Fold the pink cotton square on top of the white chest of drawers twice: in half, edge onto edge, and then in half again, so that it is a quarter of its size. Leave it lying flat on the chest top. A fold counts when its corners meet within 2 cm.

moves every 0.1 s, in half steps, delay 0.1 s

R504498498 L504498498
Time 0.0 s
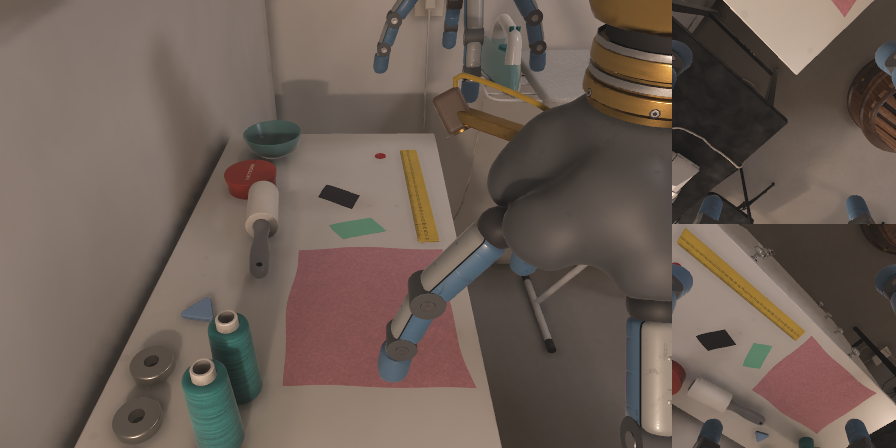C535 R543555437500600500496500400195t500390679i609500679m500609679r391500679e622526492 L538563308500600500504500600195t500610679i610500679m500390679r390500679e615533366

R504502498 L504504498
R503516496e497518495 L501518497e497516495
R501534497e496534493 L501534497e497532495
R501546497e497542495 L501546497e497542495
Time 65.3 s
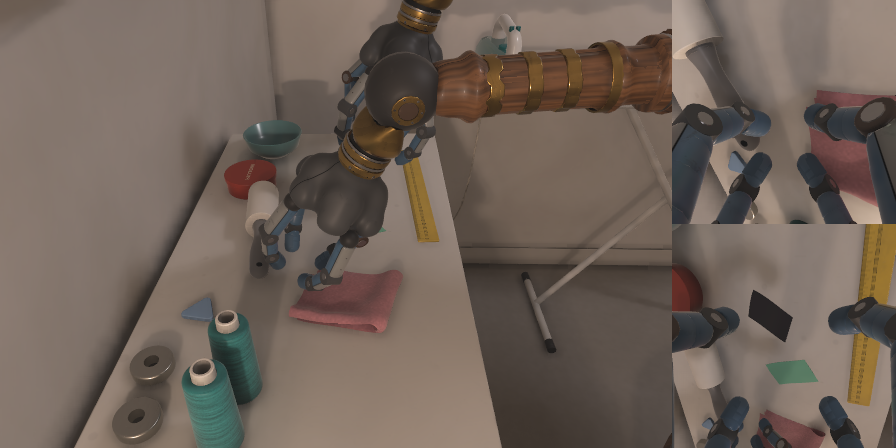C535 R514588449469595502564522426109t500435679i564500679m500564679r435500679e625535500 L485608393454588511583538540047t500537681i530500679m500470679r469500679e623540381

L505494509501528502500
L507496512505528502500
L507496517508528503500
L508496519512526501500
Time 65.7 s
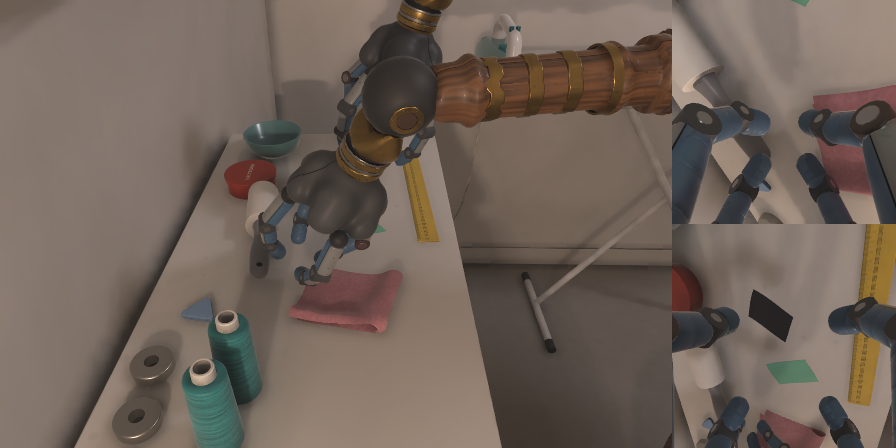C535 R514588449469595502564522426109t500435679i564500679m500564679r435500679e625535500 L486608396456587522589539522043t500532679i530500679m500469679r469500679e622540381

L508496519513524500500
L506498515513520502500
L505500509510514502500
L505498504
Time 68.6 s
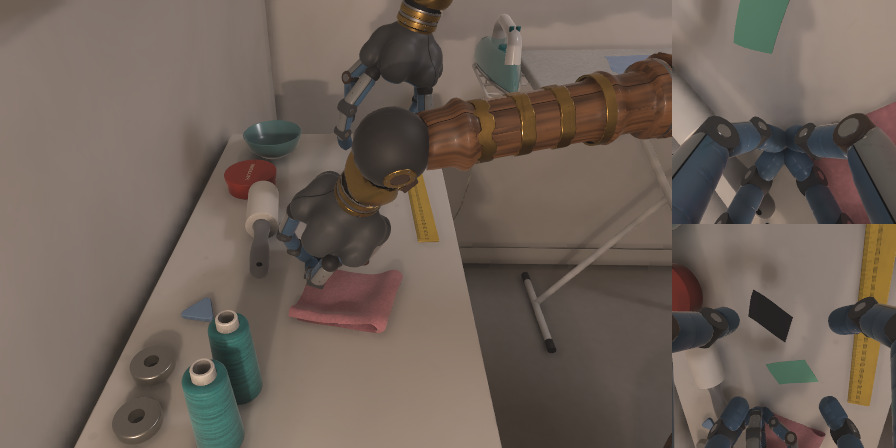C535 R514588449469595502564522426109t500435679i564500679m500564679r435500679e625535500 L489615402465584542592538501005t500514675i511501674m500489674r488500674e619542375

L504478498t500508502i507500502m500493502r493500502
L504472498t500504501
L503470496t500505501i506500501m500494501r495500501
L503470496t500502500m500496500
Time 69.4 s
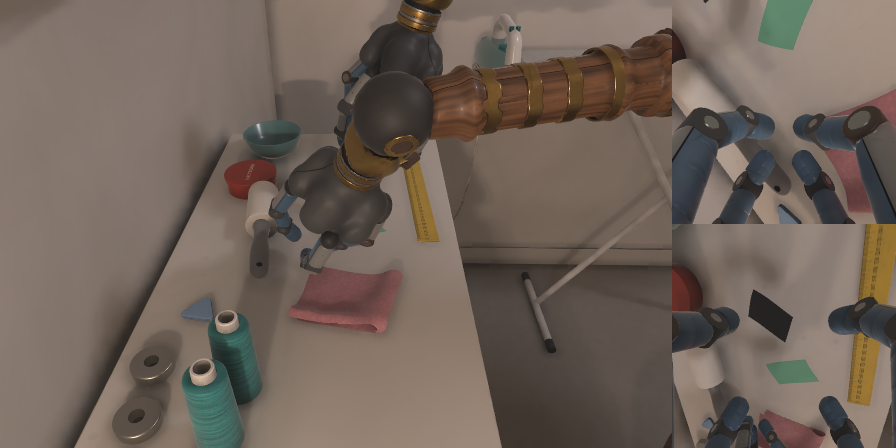C535 R514588449469595502564522426109t500435679i564500679m500564679r435500679e625535500 L490606401465584541592538501031t500525679i525500679m500475679r475500679e619538377

hold
hold
R498498488t500505500i495500500m500495500r505500500 L508498489501500502500t500494500i495500500m500505500r505500500e495496496
R491500475t500511500i490500500m500489500r511500500 L516498478504500503500
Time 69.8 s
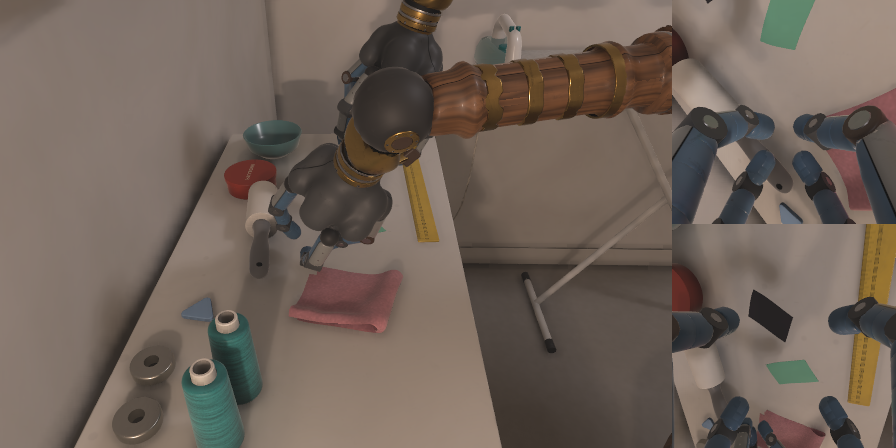C535 R514589449469595502563522426109t500435679i564500679m500564679r435500679e625535500 L490605401465584542592539501031t500525679i525500679m500475679r474500679e619537378

R486500464501502502500t500512500i488500500m500488500r512500500 L524496469504498503500t500494500m500505500
R481502460t500512500i488500500m500488500r512500500 L530500462504498503500t500496500i495500500m500505500r505500500
R481504456t500512500i488500500m500488500r512500500 L530500462505498504500t500497498i496500498m500505498r504500498
R481504456501502502500t500512500i488500500m500488500r512500500 L529500460505496504500t500490495i486500493m500514493r514500493
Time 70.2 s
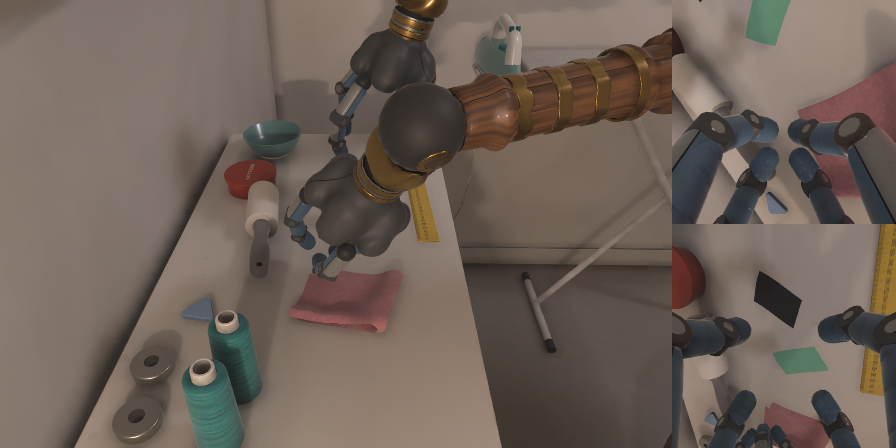C535 R510589441469595502563522425082t500449679i552500679m500551679r448500679e621535494 L495605394462581544591541503018t500518679i520500679m500480679r480500679e624538383

R481506456t500512500i488500500m500488500r512500500 L530498462504496503500t500499499i498500499m500502499r502500499
R482508457501502502500t500513500i488500500m500488500r512500500 L530498462504498503500t500494498i492500496m500508496r508500496
R480508458500502504500t500512500i488500500m500488500r512500500 L529500460504498503500t500492496i488500493m500513493r512500493
R482508457500502504500t500513500i488500500m500487500r513500500e479500459 L529502460504498503500t500489493i484500490m500516490r516500490e507504505
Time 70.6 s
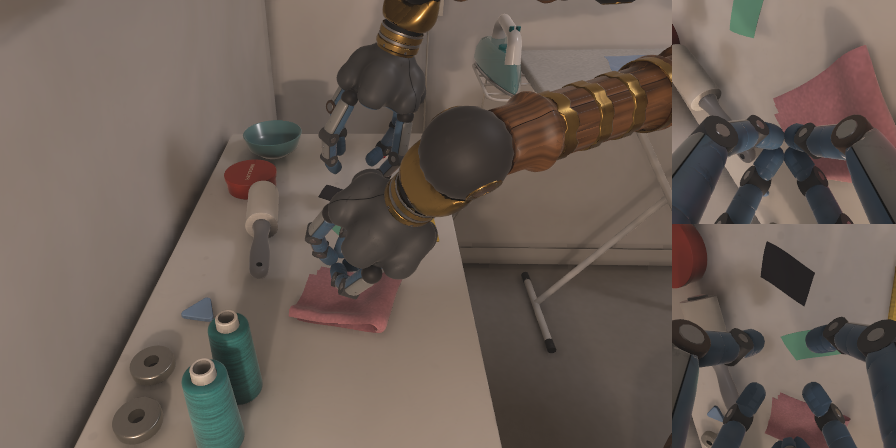C535 R505591432468595503562523425053t500465679i538500679m500537679r462500679e616535486 L501605386458579545590544507005t500513676i513500675m500488676r487500675e629540388

R482510457t500513500i488500500m500487500r513500500e479498455 L530502459504498503500t500506503i506500504m500494504r494500504e505502504
R482510457501502502500t500506500i487500500m500487500r513500500e479502452 L529500460505498504500
R482512457502504504500t500506499i494500499m500494499r506500499e478502450 L530502462505498504500r494500504
R482510457i494500499m500495499r506500499 L528504463504498503500t500502501
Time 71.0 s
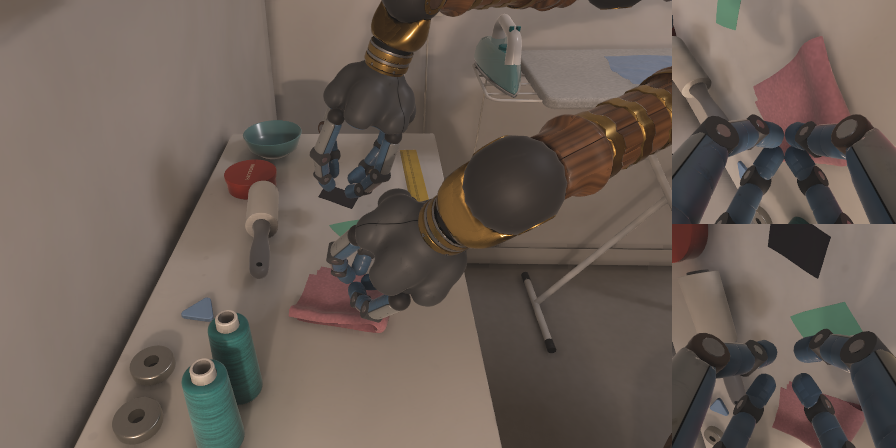C535 R500594422467594504560524424026t500477679i524500679m500523680r477500680e612535477 L507605378455576547588546510012t500516678i516500678m500485678r484500678e632541391

R482510457500502504500t500504499i496500498m500496498r504500498 L519512472503498501500
R482512457t500507497i490500495m500489495r511500495 L512522485
R483514459499502503500t500500499i499500500m500499500r501500500 L507526492
R481514460500504504500t500504498i494500497m500493497r507500497 L503524496
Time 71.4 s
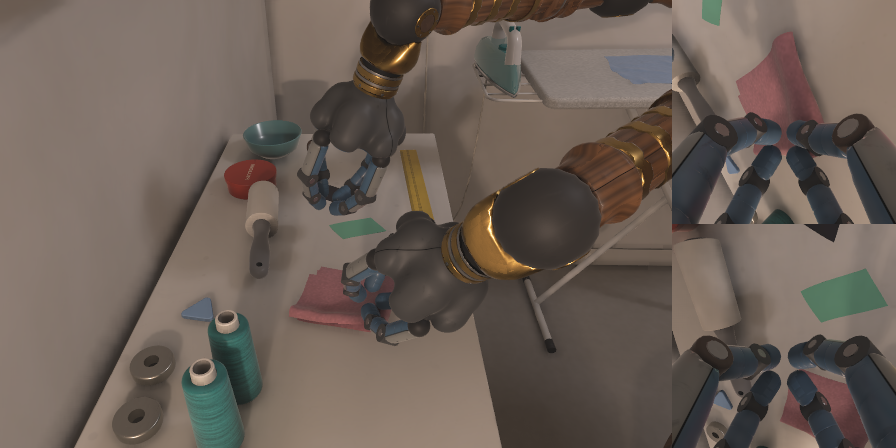C535 R495598413465594504558525423012t500484677i517500676m500516676r484500676e608535468 L510609373454574548587547512014t500517679i517500679m500483679r483500678e633543391

R482514462t500496502i503500503m500505503r495500503 L503518496
R486514464502502504500t500498502 L504512498501500502500
R490514467500504504500i504500503 L502508499
R488514468r498500501 L502506499
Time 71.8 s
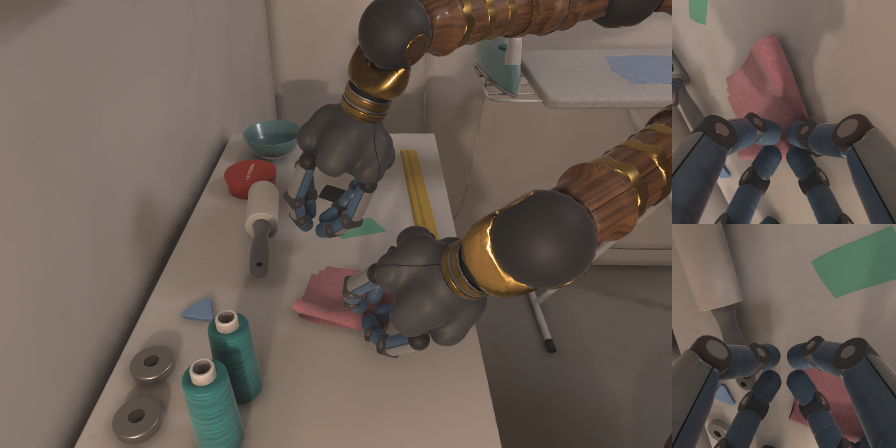C535 R491602406464593506556527421017t500481678i518500678m500518678r482500678e606537458 L510613373453574548587547512014t500517678i517500679m500483679r483500678e633546391

R488514473501502502500
R490514472502502504500 Lt500501501
R491514475500502504500
R492512477499502503500 Lt500502501
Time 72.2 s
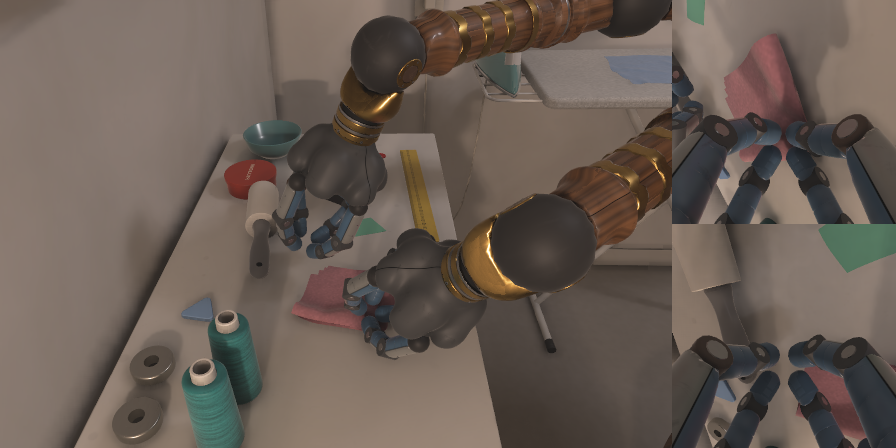C535 R488605399462592506554528420019t500481679i519500679m500519679r481500679e604538450 L510614373453574548587547512013t500516678i517500679m500483679r483500678e633547391

R493512479501502502500 L502500499r499500501
R495512478502502504500
R494512480500502504500
R495510482499502503500 Lt500503501
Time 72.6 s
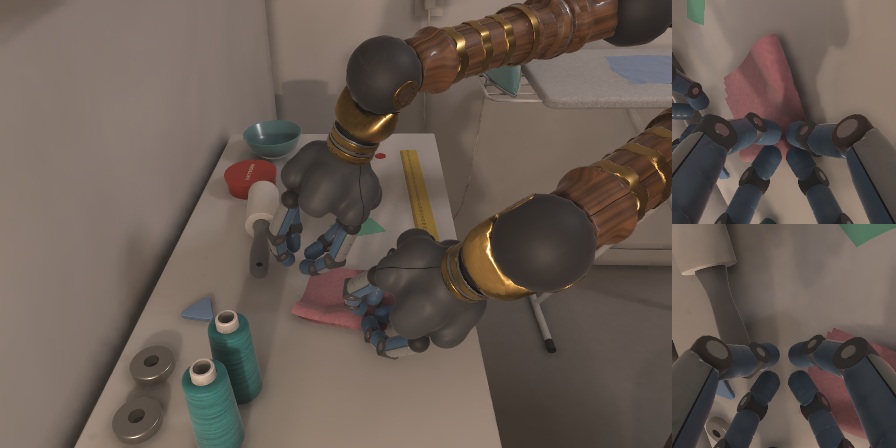C535 R485608395461592507552529420019t500481679i519500679m500519679r481500679e604539443 L510614373453574548587547512013t500516678i517500679m500483679r483500679e633547391

R498508488
R499504489 Lt500503502
R500500496
hold
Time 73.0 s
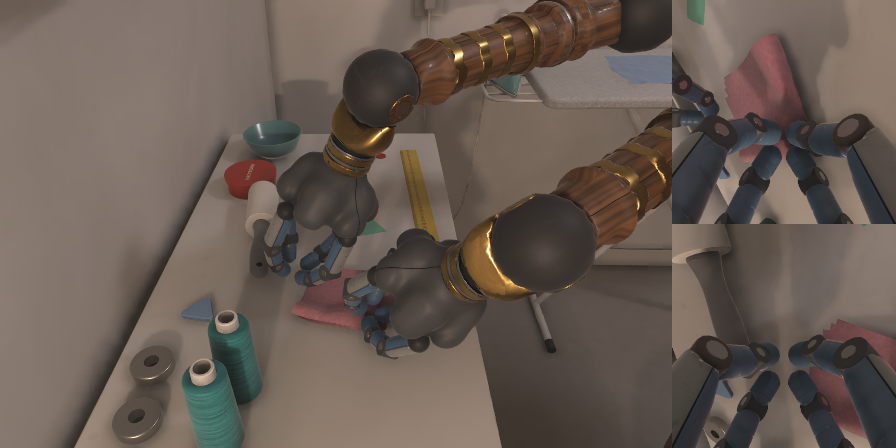C535 R484611393460592507551529419019t500481679i519500679m500519679r481500679e604540439 L510614373453574548587548512014t500517678i517500679m500483679r483500679e633547391

hold
R502506499501502502500 L502502499
R501514497
R501516497 L502504499t500504501
